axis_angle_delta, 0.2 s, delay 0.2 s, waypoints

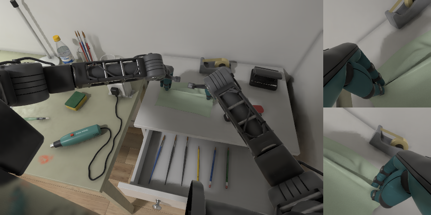R 598 -203 902, 1 1 -100, 100 -6 0, 0, tips 16 43 122, 21 56 125, 4 55 124, -12 52 122. L 620 -25 908, 0 0 -100, -100 6 0, 0, tips 14 -37 125, 20 -50 126, 3 -49 126, -13 -47 122. Base. Camera 70 -158 1523, 57 17 -80, 22 -97 -5

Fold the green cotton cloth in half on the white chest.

right position: -0.2 -0.1 3.2; rotation: -0.40 0.16 0.90 0.4; thumb: 0.0 0.6 -0.2; index: -0.1 -0.6 -0.2; middle: 0.0 -0.1 0.0; ring: 0.0 0.0 0.0
left position: -0.9 0.1 3.0; rotation: -0.14 -0.25 0.96 0.5; thumb: 0.3 -2.0 -0.7; index: 0.0 1.0 -0.5; middle: 0.1 0.5 -0.3; ring: 0.0 -0.1 0.0
base: -0.1 0.0 0.0
